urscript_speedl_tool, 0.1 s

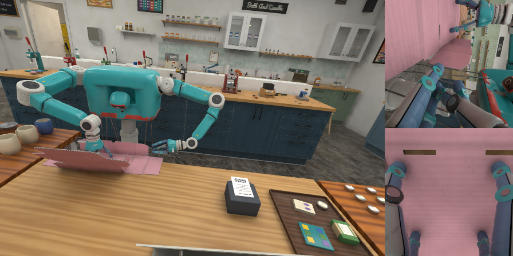R -451 574 755, 0 100 0, 71 0 70, 126, tips 0 -73 123, 73 0 123, 0 73 124, -73 0 123. L -165 537 859, -98 21 -8, -9 -69 -72, 0, tips 0 -18 115, 18 0 131, 0 -23 132, -18 0 131. Base. Camera 1387, 4 41 91, 100 -9 0

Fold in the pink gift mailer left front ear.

speedl(in_tool([0.000, 0.000, 0.000, 0.00, 0.00, 0.00]), a=5) # right
rq_move(18) # right
set_thumb([0.000, 0.000, 0.000]) # right
set_index([0.000, 0.000, 0.000]) # right
set_middle([0.000, 0.000, 0.000]) # right
set_ring([0.000, 0.000, 0.000]) # right
speedl(in_tool([-0.051, -0.053, 0.048, 0.00, 0.00, 0.00]), a=5) # left
rq_move(255) # left
set_thumb([0.000, 0.000, 0.000]) # left
set_index([0.000, 0.000, 0.000]) # left
set_middle([0.000, 0.000, 0.000]) # left
set_ring([0.000, 0.000, 0.000]) # left
set_base([0.000, 0.000, 0.00])
